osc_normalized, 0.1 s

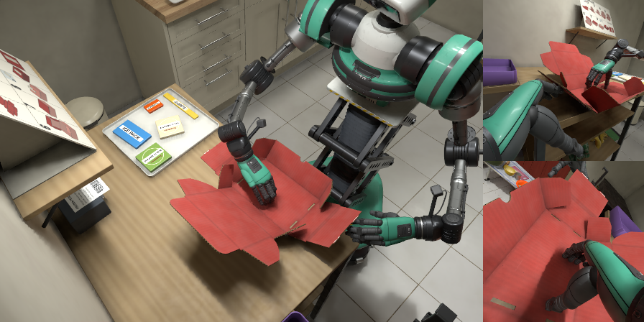R 515 -42 836, 0 1 -100, 4 100 1, 84, tips 16 -4 124, 21 95 126, 4 95 124, -12 96 122, -27 94 107. L 406 248 873, 6 -81 -59, -90 22 -39, 96, tips 15 12 123, 21 -105 124, 4 -106 125, -13 -107 121, -28 -104 102. Base. Camera 965 362 1785, -41 -44 -80, -71 70 -3

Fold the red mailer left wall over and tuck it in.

[0.000, 0.000, 0.000, 0.000, 0.000, 0.000, -0.70, 0.000, 0.000, 0.000, 0.000, 0.000, 0.000, 0.000, 0.000, 0.000, 0.000, 0.000, 0.000, 0.000, 0.000, 0.000, 0.009, -0.021, 0.002, -0.099, 0.036, 0.054, -1.00, 0.000, 0.000, 0.000, 0.000, 0.000, 0.000, 0.000, 0.000, 0.000, 0.000, 0.000, 0.000, 0.000, 0.000, 0.000, 0.000, 0.000, 0.000]
